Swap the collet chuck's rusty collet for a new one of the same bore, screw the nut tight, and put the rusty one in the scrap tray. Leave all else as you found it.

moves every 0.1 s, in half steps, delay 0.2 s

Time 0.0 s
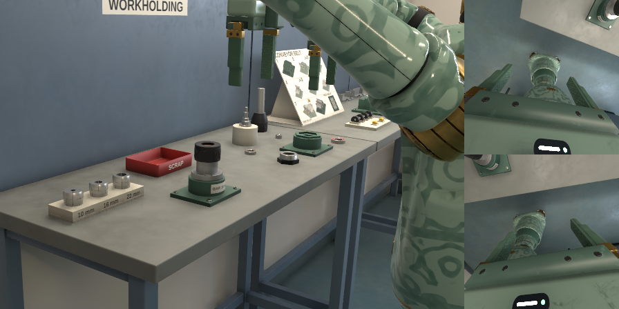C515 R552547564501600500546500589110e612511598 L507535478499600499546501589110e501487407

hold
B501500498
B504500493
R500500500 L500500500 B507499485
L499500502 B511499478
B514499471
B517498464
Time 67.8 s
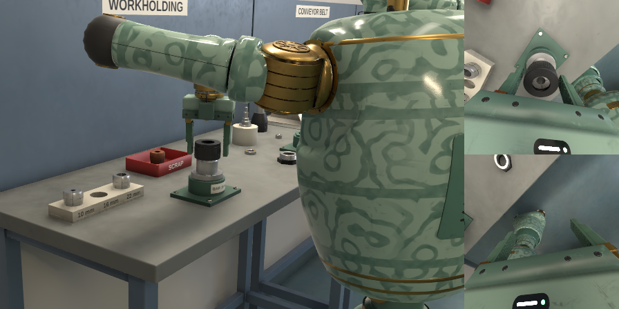C515 R589547607501600499586500551110e658511604 L488587555500600500600500507069e447520496

L500498500500390500500
L501498498500390500500
L501498498500392500500
L502498501500390500500
L502498501500392500500
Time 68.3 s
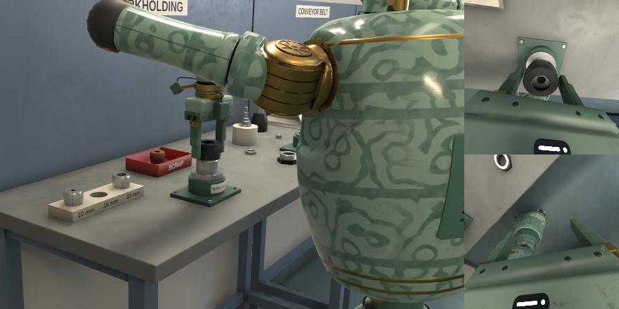C515 R589547607501600499586500551110e658511604 L488587555500600500547500588069e449513497

L500500500500410500500
L501500498501430498500
L501498498501440498500
L501498498498450499500e523448508
L500498500500472500500
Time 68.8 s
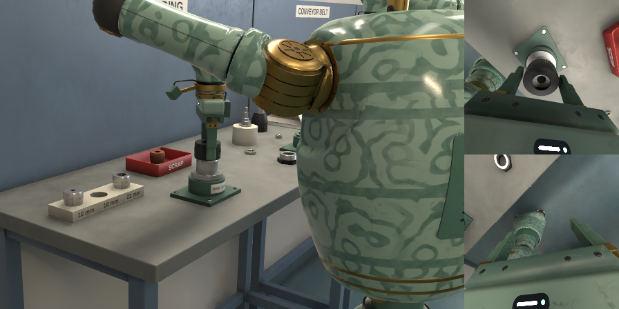C515 R589547607501600499586500551110e658511604 L489587555500600500467500594069e451507498

hold
L501500498500500500500e503494502
hold
hold
L500498500500516500460
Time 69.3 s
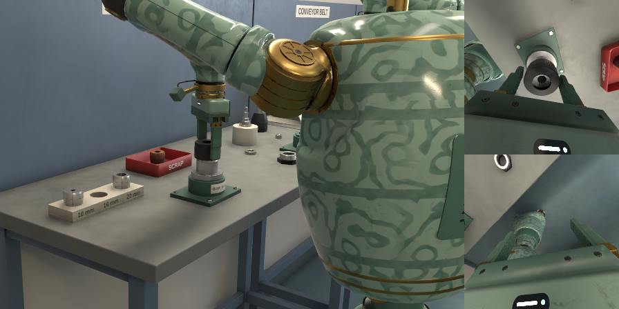C515 R589547607501600499586500551110e658511604 L488587555500600500460500592069e454500499

L500500500500538500460
L500500500500570500460
L500500500502596501490
L499500502502610501490
L499500502502610501490
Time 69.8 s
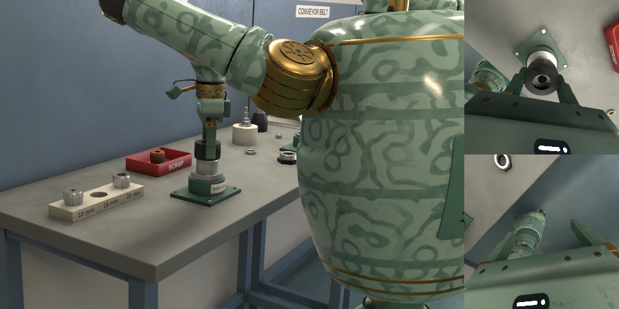C515 R589547607501600499586500551110e658511604 L489587554500600499505501600057e452504499

L498500503502610501500
L498500503503610499500
L500500504503612499500
L500500504503612499500
L502500505503612499500
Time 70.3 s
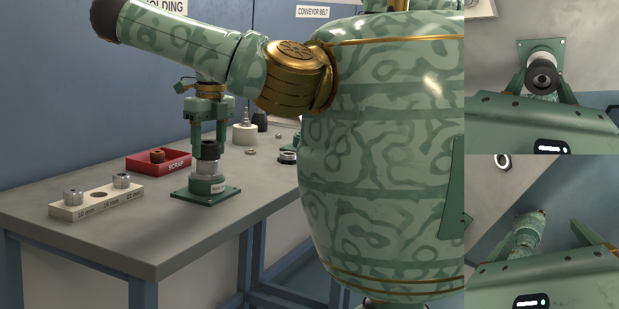C515 R589547607501600499586500551110e658511604 L488587554500600499587501549057e449512497

L502500505503612499500
L503500506503610499500
L503500506501612498500
L504500505501612498500
L505500503501612498500
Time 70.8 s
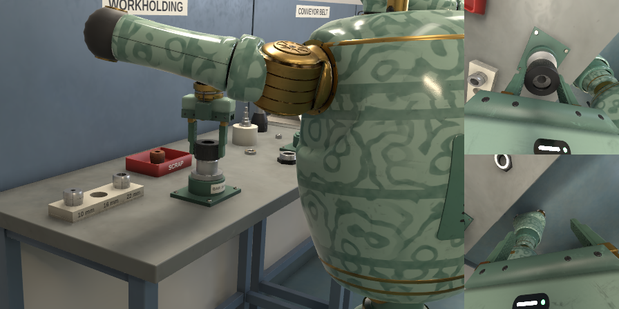C515 R588547607501600499586500551110e658511604 L488587554500600500588500452057e447520496

L505500503501612498500
L505500503501612498500
L505500503503610499500
L506500501503610499500
L506498501503612499500
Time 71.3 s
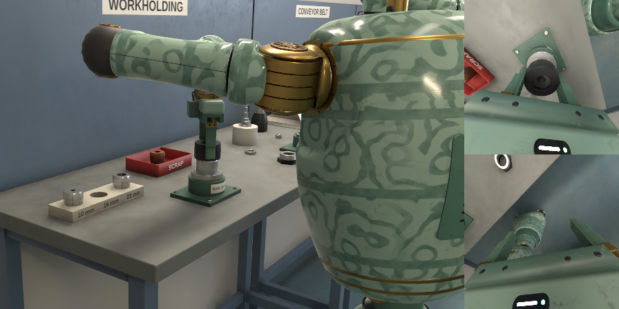C515 R588547607501600499586500551110e658511604 L488587554500600500495500400057e446527496

L506498501503612499500
L506498501503612499500
L504498500501612498500
L504498500501610498500
L505498498501610498500
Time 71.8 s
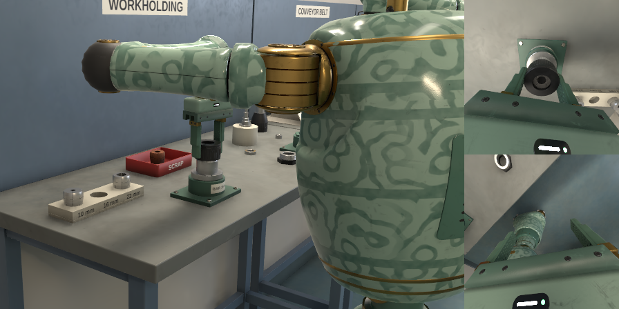C515 R589547607501600499586500551110e658511604 L488587555499600499418499443057e446533496

L505498498501610498500
L504498497501612498500e501522498
L503498499501612498500
L503498499501612498500
L501498498501610498500
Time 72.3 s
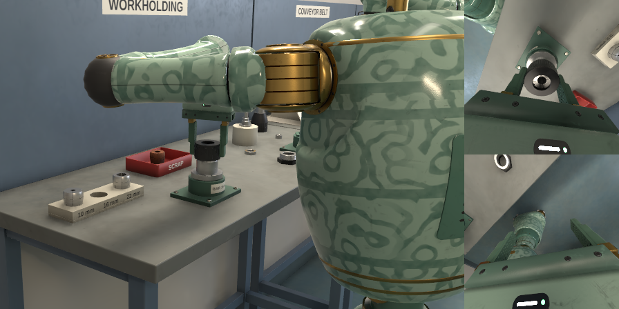C515 R589547607501600499586500551110e658511604 L488587555499600500408499540057e447540497

L501498498501610498500
L501498498501604498500
L501498498500596500500e513552505
L500498500500568500500e518564508
L500498500500530500500
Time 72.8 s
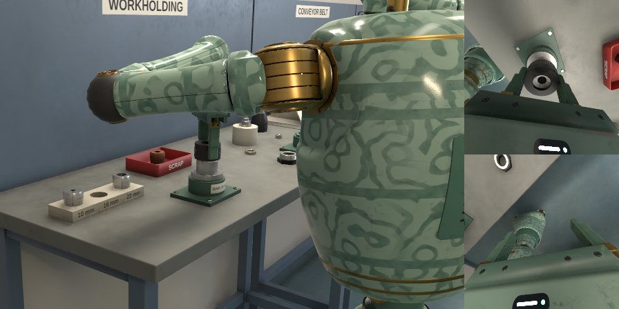C515 R589547607501600499586500551110e658511604 L489587555500600500481500598057e448549497

hold
hold
L500498500500498500513
L500500500500484500500
L500500500500464500500
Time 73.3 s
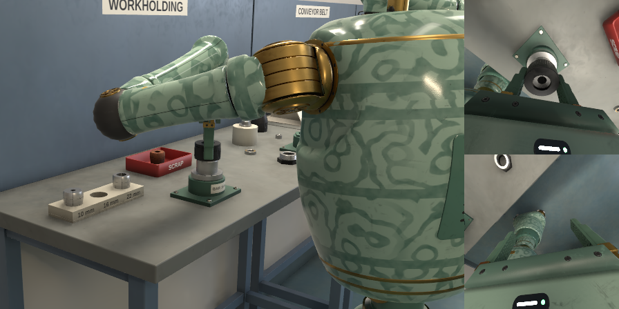C515 R589547607501600499586500551110e658511604 L488587555500600500494500600069e450554498

L501500498500432500500
L501500498500404500500e491478495
L501500498500392500500
L501498498500390500500
L500498500500390500500
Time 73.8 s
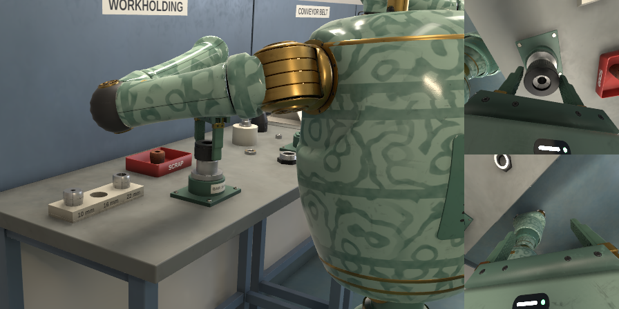C515 R589547607501600499586500551110e658511604 L489588555500600500433500574070e448549497

L500498500498390499500
L500498500500390500500
L501498498500390500500
L501500498501390498500e497480496
L501500498500390500500
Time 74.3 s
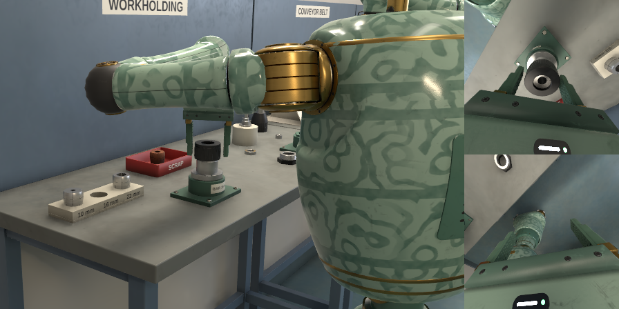C515 R589547607501600499586500551110e658511604 L488588555500600500401500483070e447540496

L501498498498390499500
L500498500498390499500
L500498500500390500500
L501498498500390500500
L501498498500390500500
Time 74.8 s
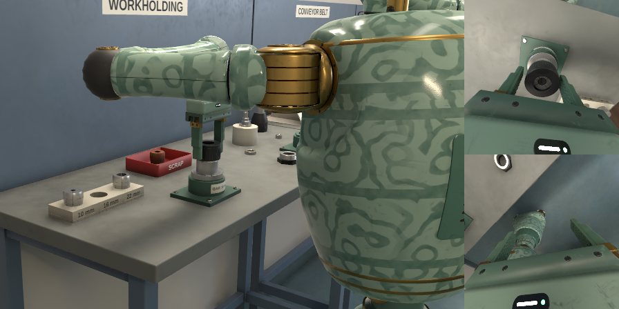C515 R589547607501600499586500551110e658511604 L488588555500600500463500407070e446534496

L500500500498392499500
L500500500498392499500
L501498498498390499500
L501498498500390500500
L501498498500388500500
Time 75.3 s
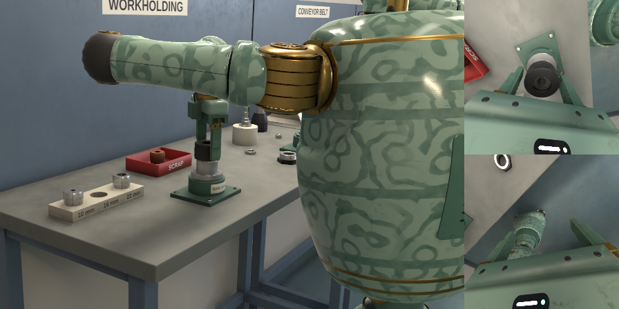C515 R589547607501600499586500551110e658511604 L488588555500600500558500419070e446527496

L500498500500390500500
L500498500498390499500
L502500501498390499500
L503500499500390500500
L501498498500390500500
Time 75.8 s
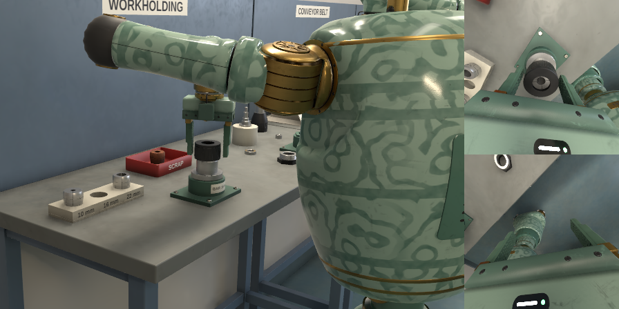C515 R589547607501600499586500551110e658511604 L488588555500600500600500507070e447520497

L500498500500390500500e503480499
L500498500500390500500
L500498500500388500500
L501498498498390499500
L501498498501394498500
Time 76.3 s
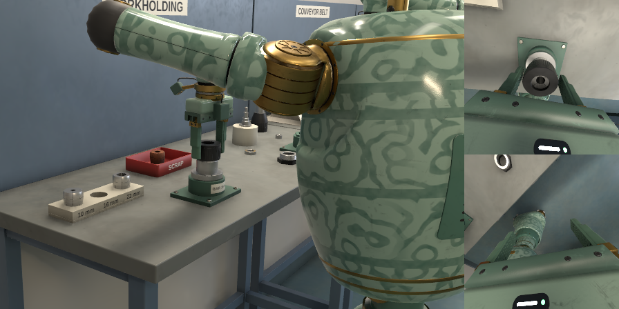C515 R589547607501600499586500551110e658511604 L488588555499600500547500588070e449514497

L500500500500412500500
L500500500500430500500
L501500498500440500500e510474503
L503498499500450500500e525442509
L501498498500470500500e525446509
